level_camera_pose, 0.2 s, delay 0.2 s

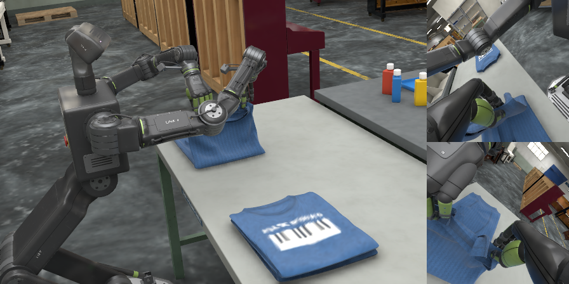R 46 630 1839, 0 100 1, -34 -1 94, 1, tips 15 36 125, 22 52 126, 3 52 126, -13 48 122, -27 49 109. L -117 629 1775, 0 100 0, -38 0 93, 3, tips 15 -33 125, 20 -51 126, 4 -51 125, -13 -48 122, -28 -49 110. Base. Camera 1611, -4 39 92, 100 9 0
R511657710500600501466499594001t500500500i500500500m500500500r500500500l500500500 L471657694500600500462500593003t500500500i500500500m500500500r500500500l500500500 B500500500

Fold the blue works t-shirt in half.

R511657709500600501466499594000t504536482i496479490m501489494l500501500 L471657694500600500462500593000t505463483i499521490m501510495r500501499
